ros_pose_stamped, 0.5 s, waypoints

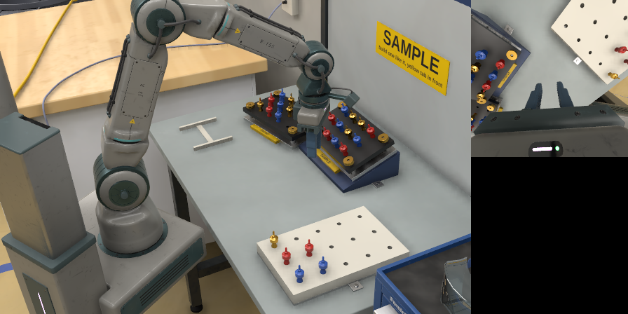R 407 -285 966, 0 1 -100, -96 -28 0, 29. Base. Camera -667 -939 1782, 64 53 -55, 60 -80 -7
pose: {position: {x: 0.4067, y: -0.2849, z: 0.9660}, orientation: {x: -0.799, y: 0.602, z: 0.003, w: 0.002}}
gripper: {position: 0.0293}
base: {forward: 0.0000, left: 0.0000, turn_left: 0.000}

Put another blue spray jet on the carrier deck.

pose: {position: {x: 0.2909, y: -0.3749, z: 0.9442}, orientation: {x: -0.798, y: 0.603, z: 0.003, w: 0.001}}
